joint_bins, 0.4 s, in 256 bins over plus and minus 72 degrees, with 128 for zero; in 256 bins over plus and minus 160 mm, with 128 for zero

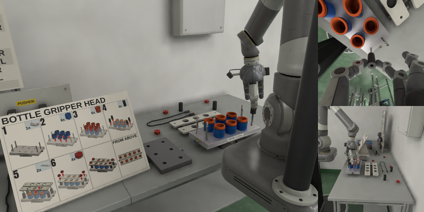R joints 33 -1 0 130 -28 62 10, 339 -228 155, -10 -12 -99, 62 -79 3, 18, tips 0 -20 175, 30 94 176, 0 21 177, -30 97 176. Torso joints 750. Base. Camera -268 625 524, 80 -48 -36, -53 -85 -4

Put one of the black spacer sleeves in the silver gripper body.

128 132 128 130 129 121 132 6 128 128 128 128 128 128 128 128 128 128 128 128 128 128 128 128
